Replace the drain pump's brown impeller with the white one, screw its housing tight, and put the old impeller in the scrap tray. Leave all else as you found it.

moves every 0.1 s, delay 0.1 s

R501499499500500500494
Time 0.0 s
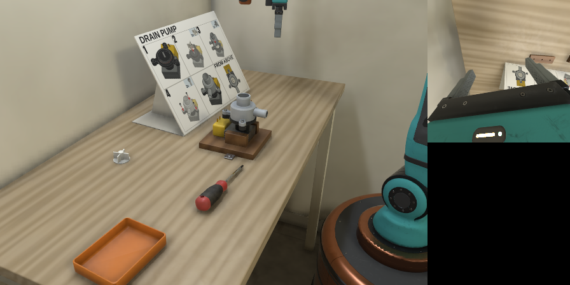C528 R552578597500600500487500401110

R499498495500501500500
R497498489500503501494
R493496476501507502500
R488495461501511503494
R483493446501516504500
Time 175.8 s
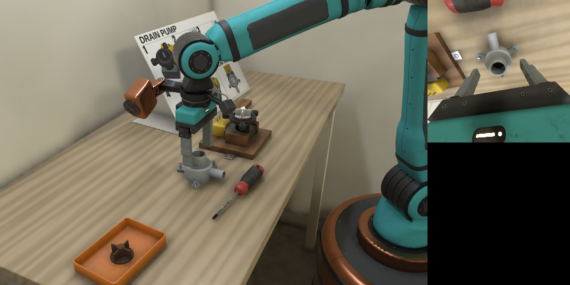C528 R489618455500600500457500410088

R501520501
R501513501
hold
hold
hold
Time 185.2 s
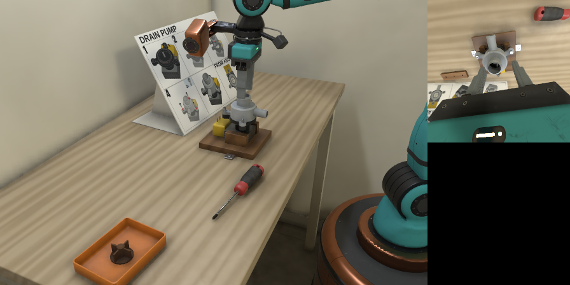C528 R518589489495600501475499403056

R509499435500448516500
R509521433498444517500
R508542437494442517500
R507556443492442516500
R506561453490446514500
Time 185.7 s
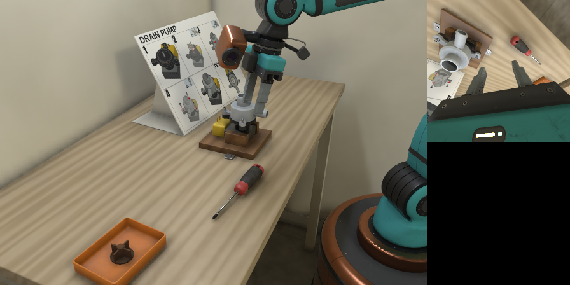C528 R521596465477597487547499412056

R506558462490452512500
R505547474491463509500
R504535483493473506500
R503521491
R503510496497493502500
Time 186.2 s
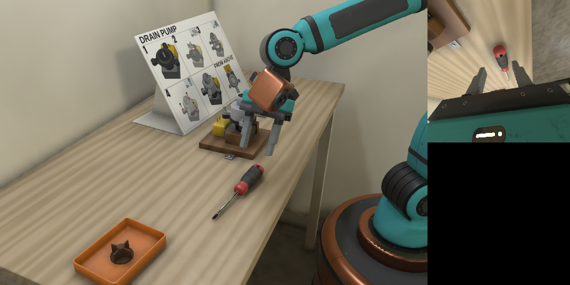C528 R522614454478591466584500446056

hold
hold
hold
hold
R501504499
R501509498500501500500
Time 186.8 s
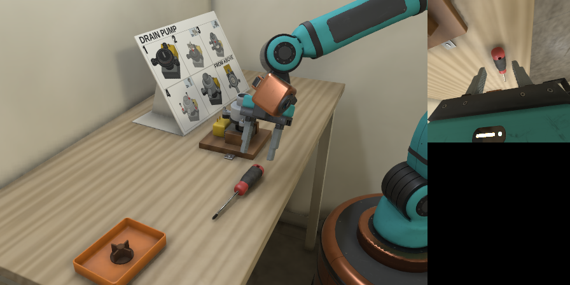C528 R523615453478591464585500447056

R499518495
R498525492
R496529490500501499500
R495528490
R496521492
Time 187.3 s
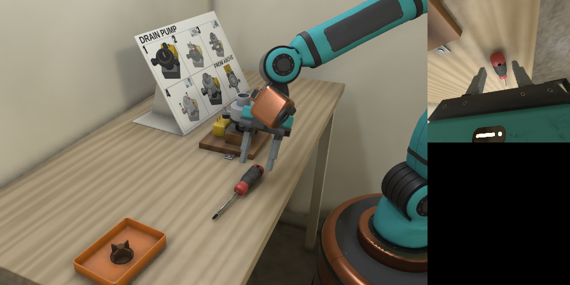C528 R522624451478591464584499446056

R497513495
R499506497
R500502499500500501500
hold
R501499500500500501494
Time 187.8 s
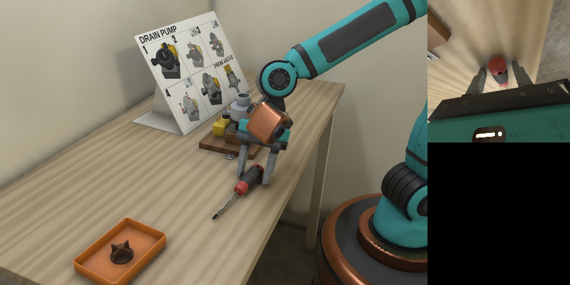C528 R520628449478591464584499446056

R501499500500500500500
R501499500500500500494
hold
R500499500500500500494
hold
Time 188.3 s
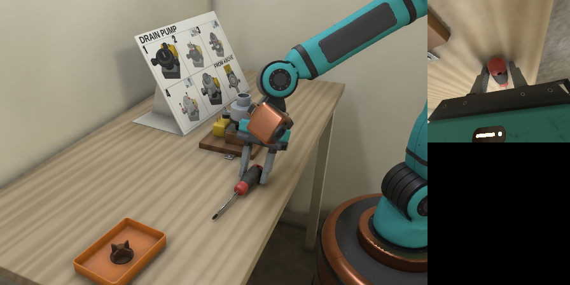C528 R520628449478591465584500446038

R500499500500500500494
R501499500
R501499500500500500494
hold
R501499500500500500494
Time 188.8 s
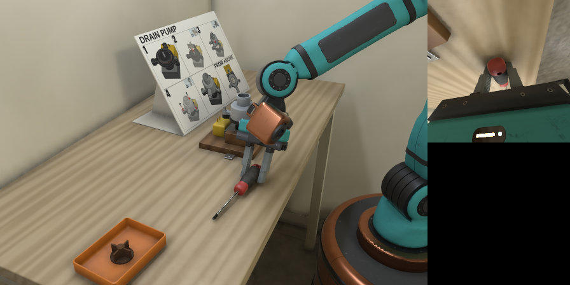C528 R520628449478591465584500446033

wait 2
R501492501503500499500
R501483501506499496500
R500466503513496492500
R500452505520493488500
R498440508527489486500
R497435511532485484500
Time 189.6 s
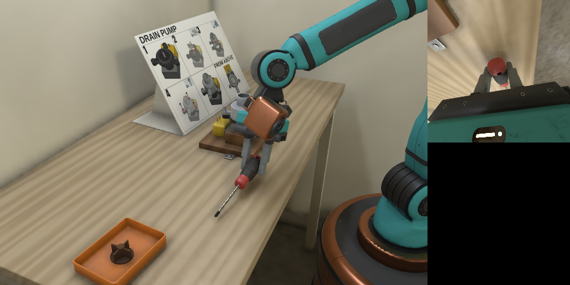C528 R520619450487597477587500450033

R495434514536483484500
R493437516538482485500
R492442517539481487500
R491448518539481489500
R491457518540481491500
